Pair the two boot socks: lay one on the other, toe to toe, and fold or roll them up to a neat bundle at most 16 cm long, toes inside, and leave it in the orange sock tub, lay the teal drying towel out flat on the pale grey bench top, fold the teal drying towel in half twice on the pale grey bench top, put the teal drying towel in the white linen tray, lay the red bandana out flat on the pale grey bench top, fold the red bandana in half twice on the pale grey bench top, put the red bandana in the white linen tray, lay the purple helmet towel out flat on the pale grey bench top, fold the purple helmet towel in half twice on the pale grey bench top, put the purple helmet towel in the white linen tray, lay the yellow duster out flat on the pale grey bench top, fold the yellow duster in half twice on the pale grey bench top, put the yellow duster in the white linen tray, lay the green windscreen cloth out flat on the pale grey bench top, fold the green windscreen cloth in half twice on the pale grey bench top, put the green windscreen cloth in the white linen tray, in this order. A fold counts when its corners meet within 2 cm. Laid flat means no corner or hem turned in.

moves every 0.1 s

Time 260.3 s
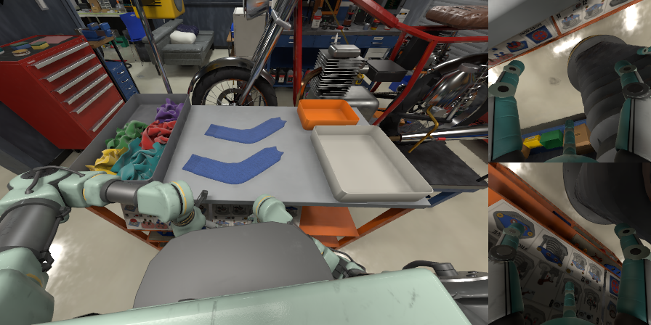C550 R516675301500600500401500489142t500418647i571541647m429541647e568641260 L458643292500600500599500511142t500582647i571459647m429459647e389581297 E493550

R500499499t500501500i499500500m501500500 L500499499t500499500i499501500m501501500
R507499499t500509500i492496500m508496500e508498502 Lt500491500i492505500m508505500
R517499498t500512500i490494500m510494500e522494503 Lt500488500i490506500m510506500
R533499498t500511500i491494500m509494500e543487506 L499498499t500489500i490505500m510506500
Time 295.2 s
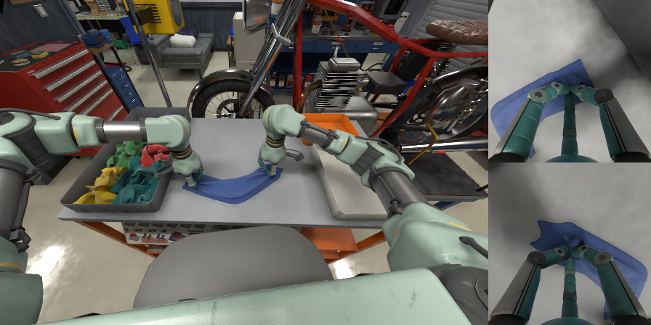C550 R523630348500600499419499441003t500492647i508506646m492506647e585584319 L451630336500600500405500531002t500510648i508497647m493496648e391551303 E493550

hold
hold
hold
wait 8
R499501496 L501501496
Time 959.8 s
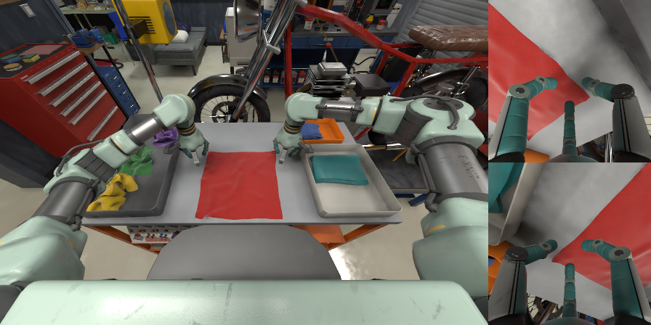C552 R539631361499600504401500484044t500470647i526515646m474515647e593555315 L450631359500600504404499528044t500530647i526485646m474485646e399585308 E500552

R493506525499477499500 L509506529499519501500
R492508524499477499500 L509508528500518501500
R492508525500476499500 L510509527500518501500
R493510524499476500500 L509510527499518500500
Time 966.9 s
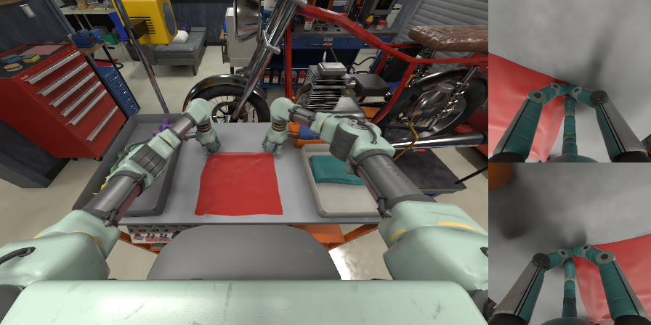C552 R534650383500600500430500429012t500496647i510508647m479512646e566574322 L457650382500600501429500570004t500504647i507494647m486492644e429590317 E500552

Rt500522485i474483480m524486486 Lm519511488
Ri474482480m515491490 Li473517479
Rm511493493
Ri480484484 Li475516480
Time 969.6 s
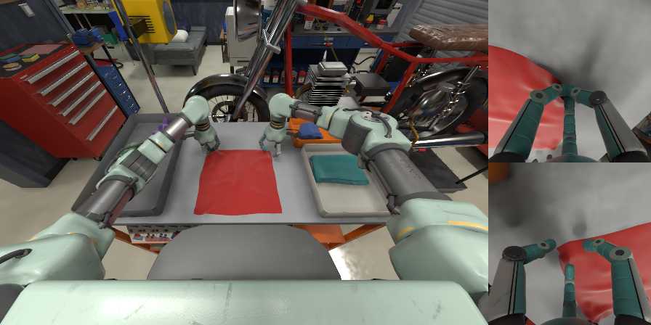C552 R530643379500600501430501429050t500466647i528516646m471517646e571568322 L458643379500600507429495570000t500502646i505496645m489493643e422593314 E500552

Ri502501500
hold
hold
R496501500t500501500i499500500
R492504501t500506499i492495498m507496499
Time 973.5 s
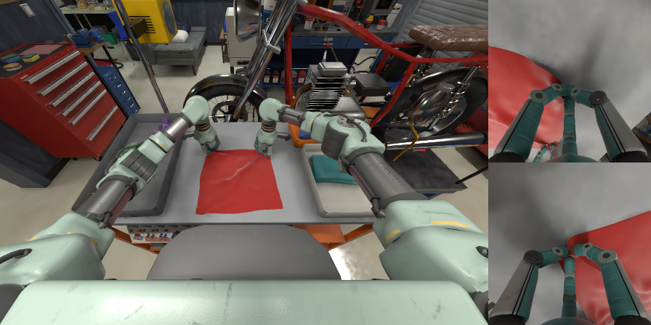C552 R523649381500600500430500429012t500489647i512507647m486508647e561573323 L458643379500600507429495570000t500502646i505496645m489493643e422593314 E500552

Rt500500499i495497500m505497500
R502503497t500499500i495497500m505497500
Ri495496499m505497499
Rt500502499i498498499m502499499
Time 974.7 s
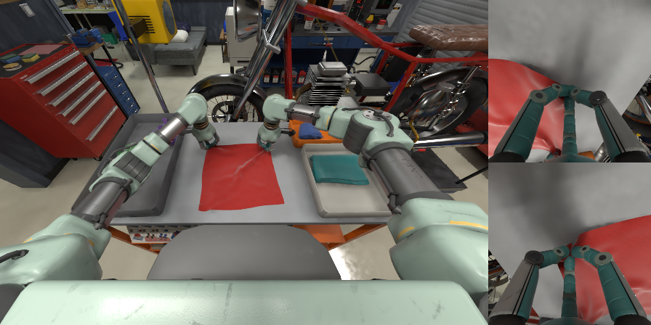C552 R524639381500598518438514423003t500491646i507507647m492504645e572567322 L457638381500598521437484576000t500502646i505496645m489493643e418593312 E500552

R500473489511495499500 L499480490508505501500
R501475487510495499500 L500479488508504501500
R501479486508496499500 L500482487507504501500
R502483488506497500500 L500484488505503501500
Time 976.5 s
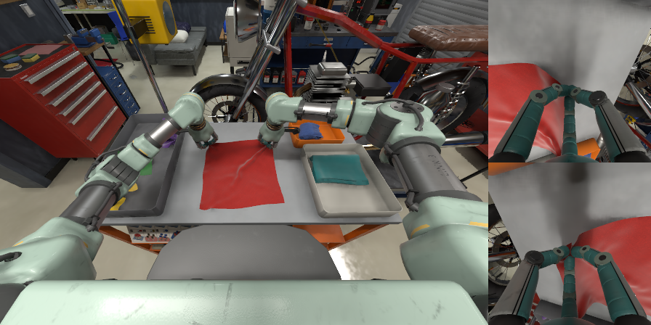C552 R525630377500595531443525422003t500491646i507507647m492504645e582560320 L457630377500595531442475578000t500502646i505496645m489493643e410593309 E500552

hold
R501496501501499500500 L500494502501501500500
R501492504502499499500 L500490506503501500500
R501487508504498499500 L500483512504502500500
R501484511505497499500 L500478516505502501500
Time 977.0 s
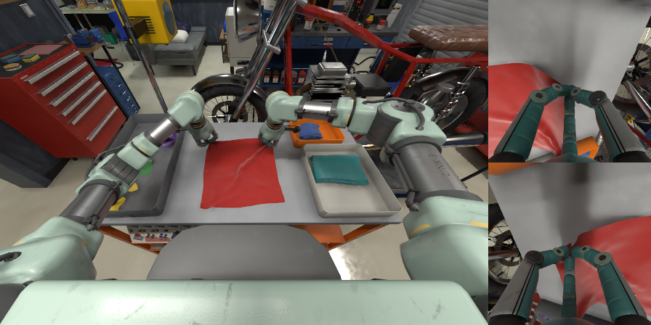C552 R525629378500595532444526422003t500491646i507507647m492504645e582559320 L457629379500595532443473578000t500502646i505496645m489493643e411592310 E500552

R501483513506496499500 L500475519506502501500
R502482513507496498500 L500475520507502501500
R502482513507497498500 L500476519507502501500
R501483513506497498500 L500476518507502501500
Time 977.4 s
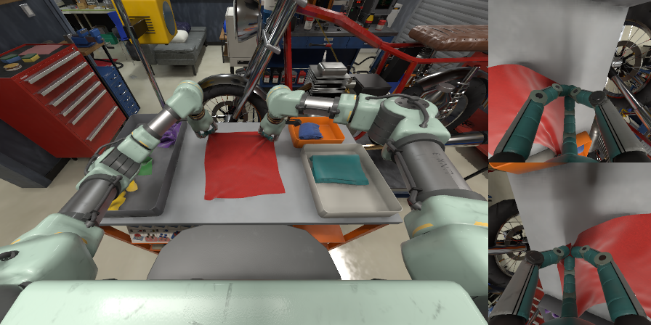C552 R525623383500592539448533421003t500491646i507507647m492504645e582557320 L457621386500592539445467577000t500502646i504496645m489493643e412588313 E500552

R501485511505497499500 L500479514505502501500
R500487508504498499500 L499484511504501501500
R500491505 L499490506
R501494502502499500500 L500494502
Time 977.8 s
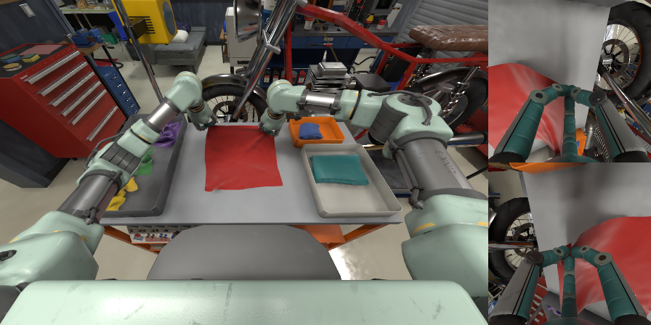C552 R525619387500590543450537422003t500491646i507507647m492504645e582556320 L457615391500590544447463576000t500502646i504496645m489493643e414586314 E500552

L500497500501500500500
hold
R500499498500500500500
hold
L500499497
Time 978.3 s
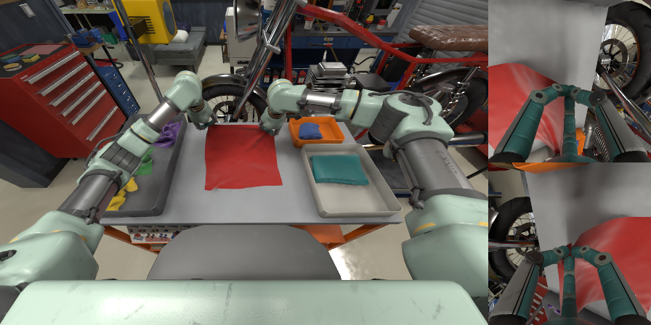C552 R525618387500590544450538422003t500491646i507507647m492504645e582556320 L457615391500590544447462576000t500502646i504496645m489493643e414586314 E500552

R500501498 L500501493
R501504497501499499500 L500504487501501501500
R501508495502498499500 L500509479502502501500
R501511493503497499500 L501513473503503501500e488520486
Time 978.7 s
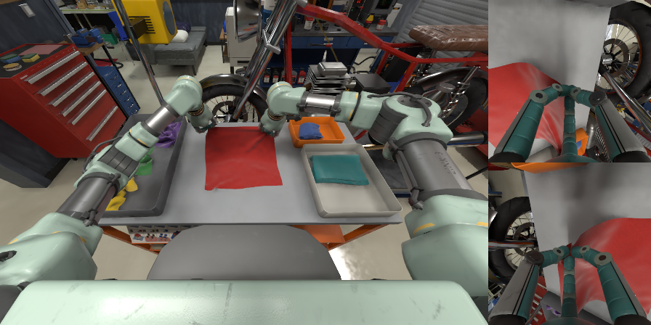C552 R525620387500590544451538422003t500491646i507507647m492504645e583557320 L457616388500589545448461576000t500502646i504496645m489493643e412587313 E500552

R502512490504497499500 L502515468504503501500
R502513487505497499500 L503515466504503502500
R502512482505498499500 L503513465505503502500
R503511477505498499500 L502512465505503502500
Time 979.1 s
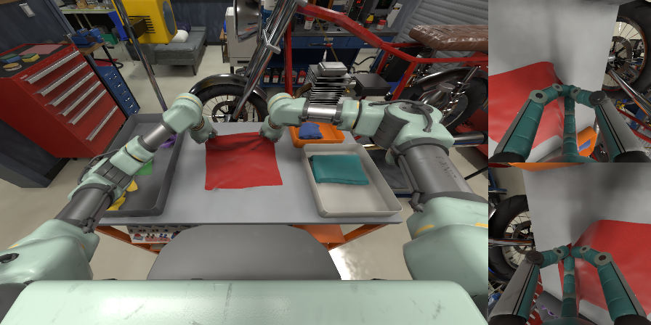C552 R526624383499587549454543422003t500491646i507507647m492504645e586560319 L458622377500587550451456576000t500502646i504496645m489493643e406594307 E500552

R503511472505498499500 L502512465505503502500
R502511468505498499500 L502512464504503502500
R502512467505498498500 L502513464504503502500
R502513468505498498500 L501513466505503502500e490518479
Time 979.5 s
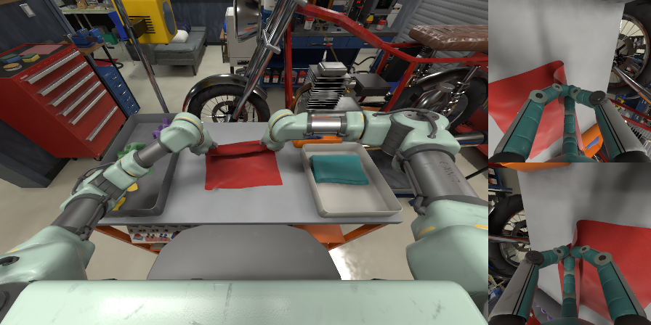C552 R527628373500584554457549424003t500491646i507507646m492504645e590563316 L458626366500584555455451575000t500502646i504496645m489493643e401599301 E500552

R503514469506498498500 L501515467505503502500e491520478
R503514470506498499500 L501516468506503502500
R502515471506498499500 L502516467506502502500
R502515471506498499500 L502516467506502502500
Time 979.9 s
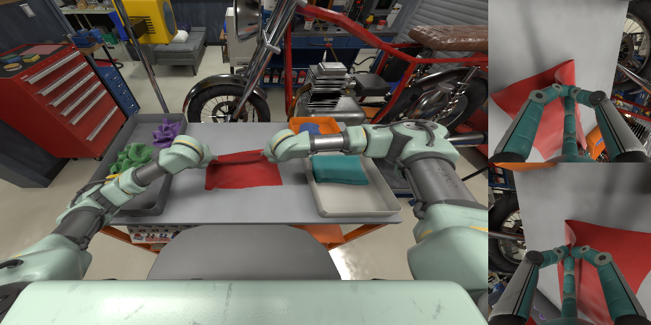C552 R527634364499580559460554426003t500491646i507507646m492504645e594568314 L459632356500580560458445573000t500502646i504496645m489494643e398606294 E500552

R501515471506498499500 L502516467506502502500
R501516471506499499500 L502518467506502502500
R500517472505499499500 L502519467505502501500
R501517473505499499500 L501520468504502501500
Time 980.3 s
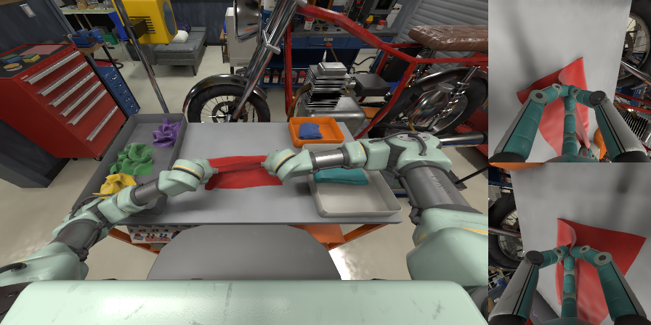C552 R528638357499577564461559429003t500491646i507507646m492504645e595574312 L459637347500576565461440570000t500502646i504496645m489494643e396611286 E500552

R501514476 L500518473503501501500
R501510481503499499500 L500514479502501501500
R501505488 L501508487
hold
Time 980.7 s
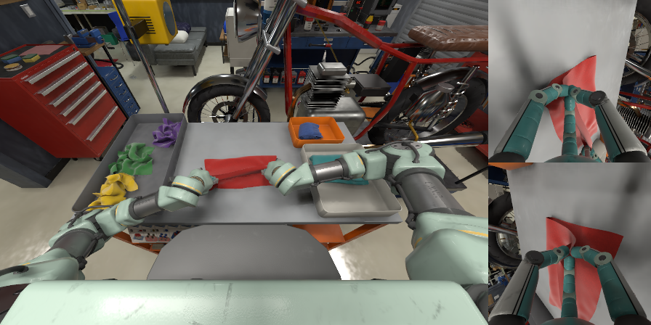C552 R528643350499575567463562431003t500491646i507507646m492504645e595580310 L459642340500574567462438569000t500502646i504496645m489494643e394615280 E500552

hold
hold
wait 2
L500499499501500500500
hold
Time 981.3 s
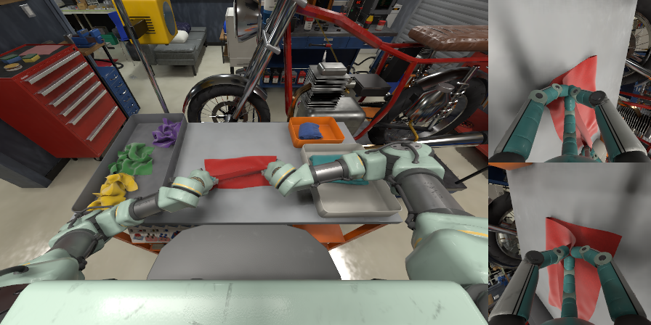C552 R528643350499575567463562431003t500491646i507507646m492504645e595580310 L459643340500574567462438569000t500502646i504496645m489494643e394615280 E500552

L499500499
hold
hold
L500499499
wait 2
R501502499 L500502498
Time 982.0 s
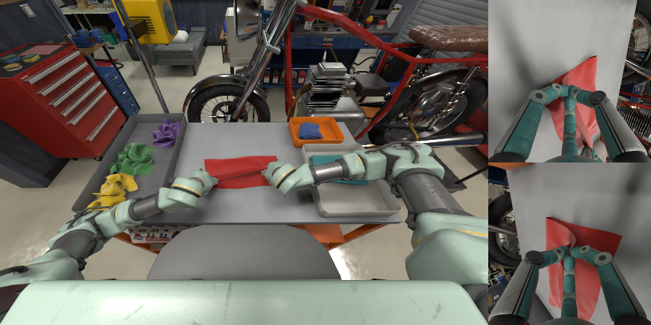C552 R528643350499575567463562431003t500491646i507507646m492504645e595580310 L459643340500574567462438569000t500502646i504496645m489494643e394615280 E500552

R501505499 L500505498
R501508498 L500509497
R501508498 L500509498
R501506498 L500506498
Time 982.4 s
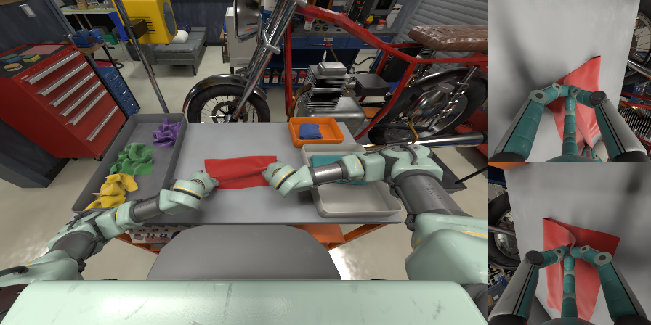C552 R528645350500575567463562431003t500491646i507507646m492504645e595581309 L459646339500574567462438569000t500502646i504496645m489494643e394616279 E500552

hold
hold
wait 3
Rt500518489i478484482m521488484 Lt500483488i480513483m516509489
Rt500505495i492492492m508496493 Lt500498495i494505493m506503496
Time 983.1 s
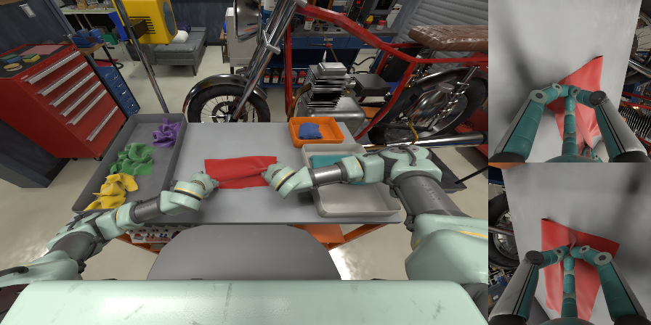C552 R528646350499575567463562431003t500490646i507507646m492504645e595582309 L459646339500574567462438569000t500502646i504496645m488494643e394616278 E500552

Rt500491500i508501499m493505500 Lt500516500i510495500m495497502
Rt500486500i514505500m487508501 Lt500518500i517492502m491494504
Rt500484501i515507501m485510503 Lt500522502i518490503m490493505
Rt500491501i510505501m490506502 Lt500512501i511494502m493496502
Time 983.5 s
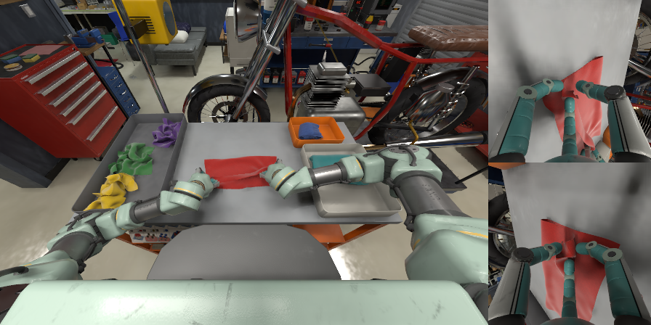C552 R528646350500575567463562431030t500476646i519511646m480511646e595582309 L459646339500574567462438568030t500523646i520489646m480489647e393616278 E500552

Rt500498501i504502501m497503501 Lt500505501i504498501
hold
Rt500501500m501500500 Lt500499500
L500499499i499500500
hold
Lm501500500
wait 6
R500499500
hold
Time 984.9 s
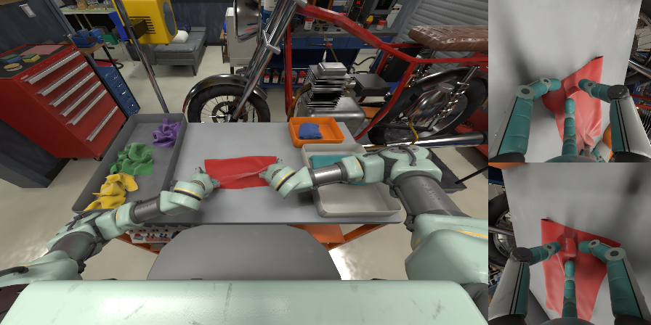C552 R528646350499575567463562431033t500476647i522512647m479513646e595582309 L459647339500574567462438569033t500525647i521488647m479488646e393616278 E500552

hold
hold
R501494496497500500500e501490504 L498493495497500500500
R503489493493500500500 L496487492493500500500
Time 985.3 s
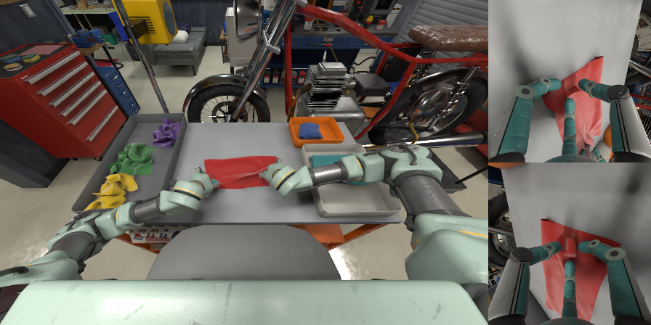C552 R528645350499575566463561430033t500476647i522512647m479513646e595581309 L459646339500575566462439569033t500525647i521488647m479488646e393615278 E500552

R507482493488499502500 L491480492488501498500
R511478495485498504500 L487477493485502496500
R516475499483496506500 L482475496483504493500
R519474502483495509500 L479475498483505491500
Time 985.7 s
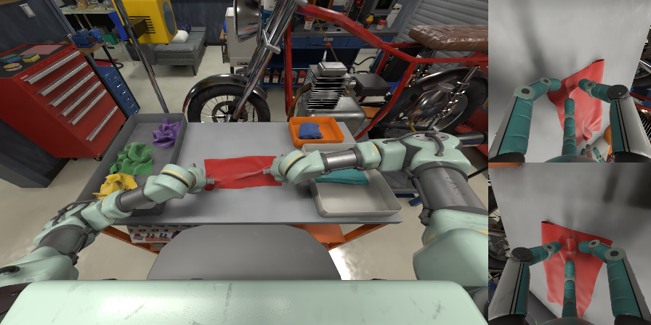C552 R532639348495585552462547420033t500476647i522512647m479512646e601572309 L455639337505585553462453579033t500525647i521488647m479488646e389610281 E500552

R523475504483495510500 L477476502483505490500
R525476506483495511500 L476477505483505489500
R529479508484495511500 L475479510484505489500
R530481510485495510500 L474480514485505489500
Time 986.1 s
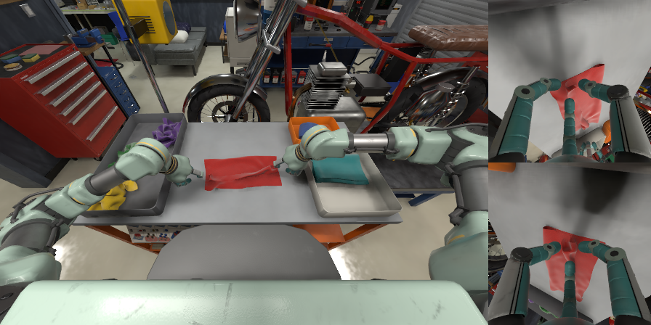C552 R540633350482592535463527411033t500476647i522512647m479512646e612562303 L447633338518592536462473588033t500525647i521488647m479488646e379597282 E500552

R527486510488496508500 L478485516488504491500
R521489509491497506500 L483489514491503493500
R513494505494498504500 L491494508
L495496504
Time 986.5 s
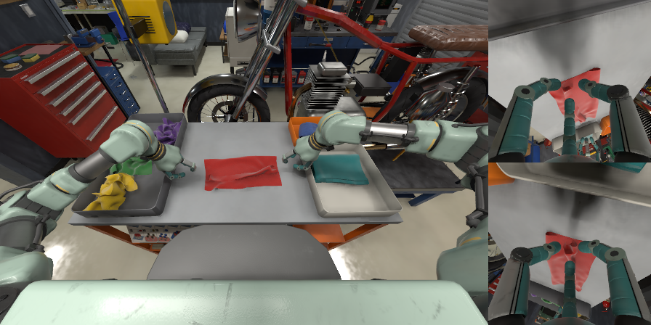C552 R546630353474593525464515408033t500476647i522512647m479512646e617558298 L442629342526593526464485592033t500525647i521488647m479488646e375591282 E500552

hold
hold
hold
R498499501499497498500t500496500i503502500m496502500 L503499500498503502500t500504500i504498499m496498500
R495499504497494497500t500487500i511506500m489506500 L507499502496506503500t500512500i511494499m489494500
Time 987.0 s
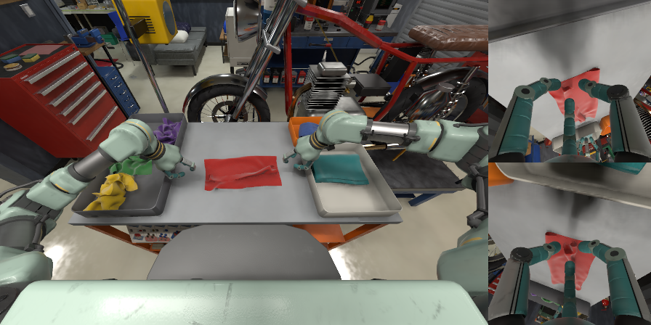C552 R547629353474593524464514408033t500476647i522512647m479512646e617558298 L442629343526593526464485592033t500525647i521488647m479488646e375591282 E500552

R491499507494489495500t500480500i517510500m482510500 L512499504493511505500t500520500i518490500m482490500
R488499510491486493500 L515499505491514507500
R486499510490483492500 L517499505490517508500
R485499510489483491500 L517500505490518509500
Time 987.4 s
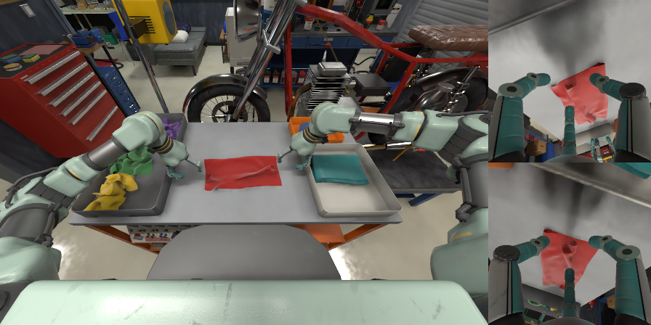C552 R544630355477596515476509403070t500457647i537521647m463521647e610556305 L445630344523596515475491596070t500544647i537479647m463479647e381589291 E500552

R485500508489482491500 L517500505489518508500
R485501506489483491500 L516501504489517508500
R485502505490482491500 L515502504489517508500
R485503505490482491500 L515503503490517509500
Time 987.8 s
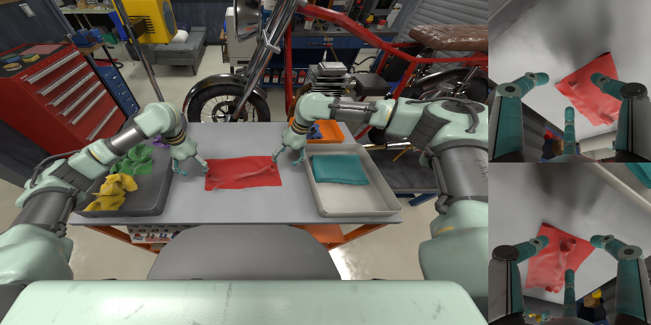C552 R539631357485599498496498400074t500455647i539522647m461523646e598555313 L450630345516599499496501600074t500545647i539478647m461478646e390585301 E500552

R484503504490482492500 L515504503490518509500e535494527
R484505503490483492500 L515504503490517509500
R484506501490483492500 L515505502489518508500
R485508500490483491500 L515507501490517508500
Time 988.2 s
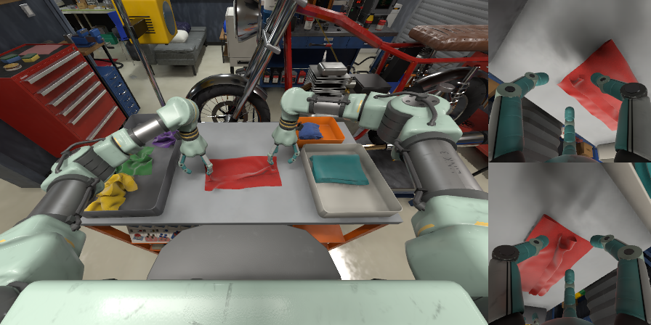C552 R534633359498599484518484403074t500455647i539522647m461523646e584556319 L455633346503599484517515597074t500545647i539478647m461478646e400583309 E500552

R485514498491486492500 L515513500491514507500
R484520497493489494500 L514519499494511506500
R487523497 L511523498496506503500
R490521497 L508522497
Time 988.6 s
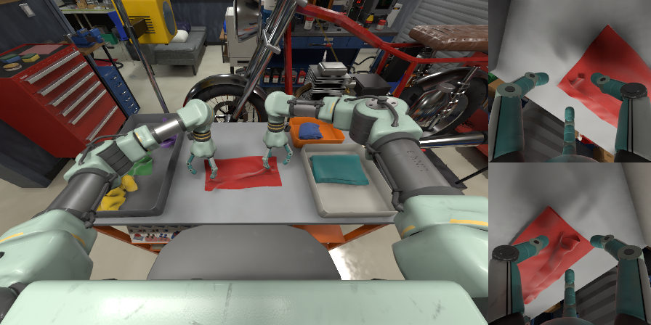C552 R529639358508597475529474408074t500455647i539522647m461523646e571560323 L460638345493597476529525592074t500545647i539478647m461478646e410584314 E500552

R495514498 L504514497
hold
L501501498
hold
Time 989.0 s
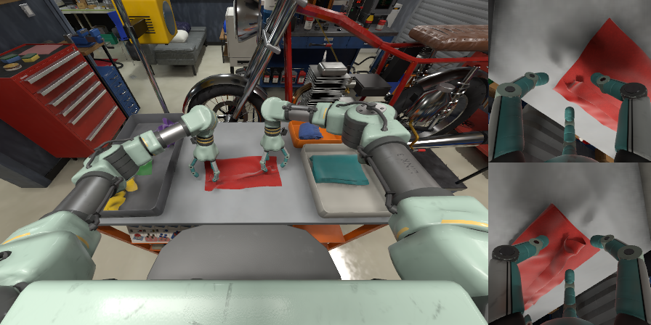C552 R528643358508596475530474408074t500455647i539522647m461523646e569563323 L461642345493597475529526592074t500545647i539478647m461478646e411587313 E500552

hold
hold
R501502498 L500501498
R501505497 L500504497
R502507495 L499507495
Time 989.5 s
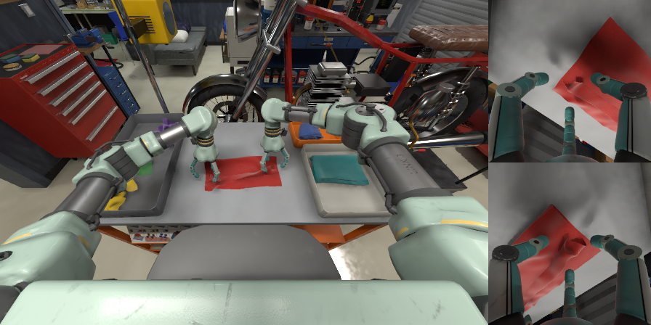C552 R528644358508596475530474408074t500455647i539522647m461523646e569564323 L461643345493597475529526592074t500545647i539478647m461478646e412587313 E500552

R503507492e501503499 L498508493
R504505488 L498506490
R505503484 L497503487
R504500482 L497500486
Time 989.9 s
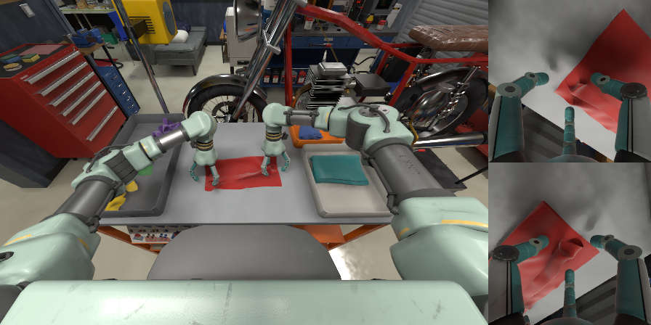C552 R529646355508597475530474408074t500455647i539522647m461523646e572564322 L460646342493597475529526592074t500545647i539478647m461478646e410590311 E500552

R505499481 L497500485
R506498481 L497499486
R506499482 L497499486
R506499483 L496499486
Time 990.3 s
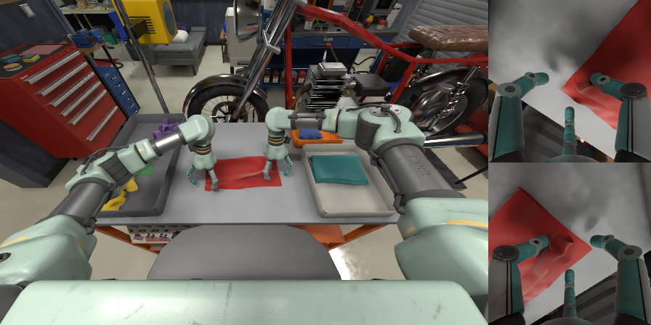C552 R531646349508597475530474408074t500455647i539522647m461523646e577563321 L459646338493597476529525592074t500545647i539478647m461478646e407590310 E500552

R506499483 L496499486
R506499482 L496499486
R505499482 L496498487
R504499484 L497498488
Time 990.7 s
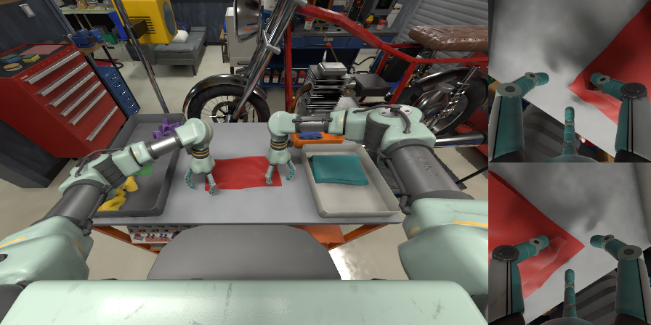C552 R532646344508597475530474408074t500455647i539522647m461523646e581563320 L457646334493597475529525592074t500545647i539478647m461478646e404590308 E500552

R504499488 L498498491
R503499492500499500500 L499498494
R502499496
hold
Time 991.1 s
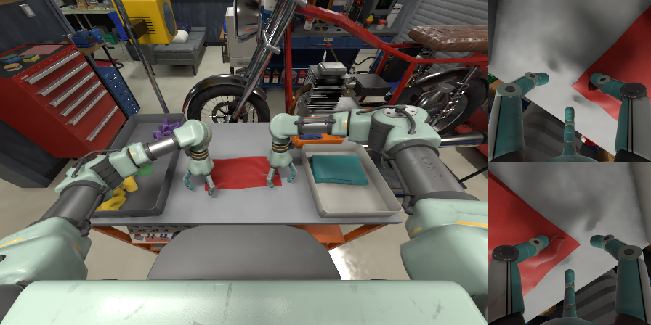C552 R533646342508597475530474408074t500455647i539522647m461523646e583562319 L457646332493597475529526592074t500545647i539478647m461478646e402590307 E500552

hold
R501498496 L500499497
R502498493 L499499494e501505499
R504498489 L498499491
R505499487 L497499489
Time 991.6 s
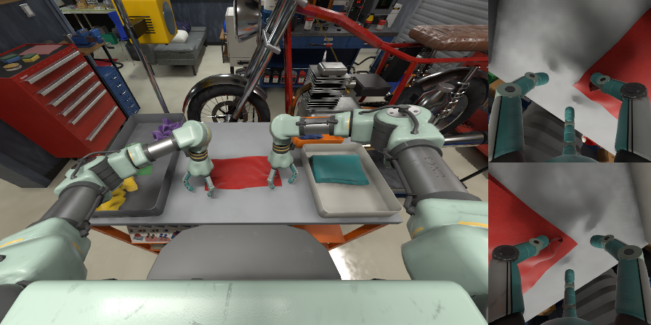C552 R534646340508597475530474408074t500455647i539522647m461523646e584562319 L456646331493597475529526592074t500545647i539478647m461478646e402590307 E500552

R505499485 L496499488
R505498484 L496499487
R506498484 L497499487
R506499484 L497499487
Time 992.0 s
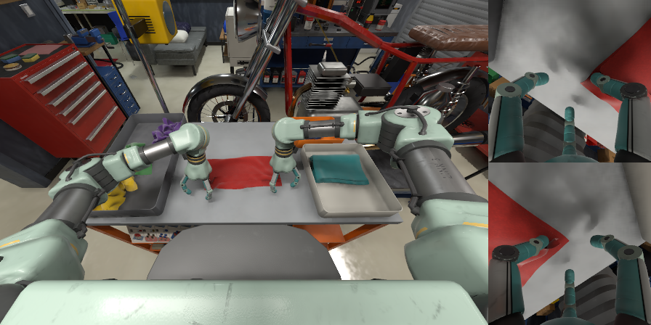C552 R535646335508597475531474408074t500455647i539522647m461523646e588561318 L455646327493597475529525592074t500545647i539478647m461478646e399591305 E500552

R506499484e507497497 L497499487
R505499483 L496499487
R505498483 L496499487
R505499483 L496499487
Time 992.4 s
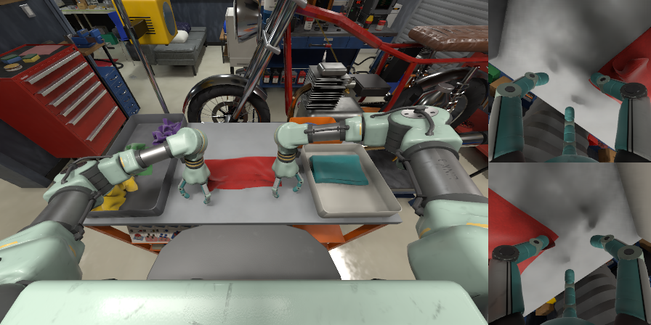C552 R537646330508597475530474408074t500455647i539522647m461523646e591561316 L454646323493597475529526592074t500545647i539478647m461478646e397591303 E500552

R506499483 L496499487
R506499484 L496498488
R504499487 L497498489
R503499490 L498499491
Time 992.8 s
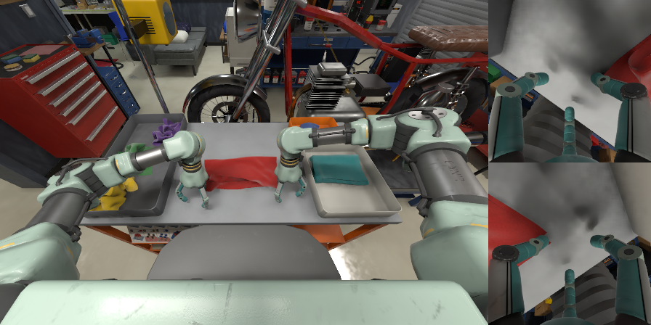C552 R539646326508597475530474408074t500455647i539522647m461523646e594561315 L453646320493597476529525592074t500545647i539478647m461478646e394591302 E500552

hold
hold
R500499498
hold
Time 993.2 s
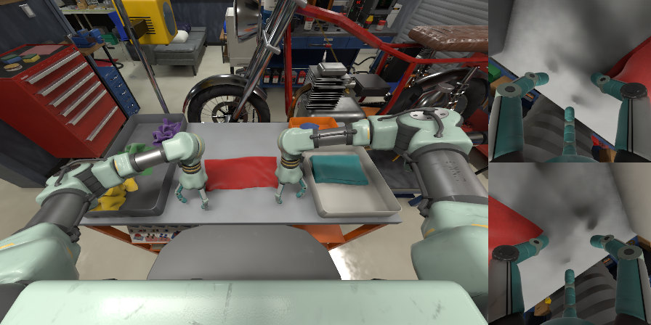C552 R539646325508597475530474408074t500455647i539522647m461523646e594561315 L453646319493597475529526592074t500545647i539478647m461478646e394591301 E500552

hold
hold
R500490496t500495500i505503500m496502500 L500491497t500505500i504497500m496497500
R500482495500501500500t500487500i512507500m489507500 L500483495t500513500i512493500m488493500
R499477495502506500500t500485500i513508500m487507500 L501478495502494501500t500515500i513492500m487492500
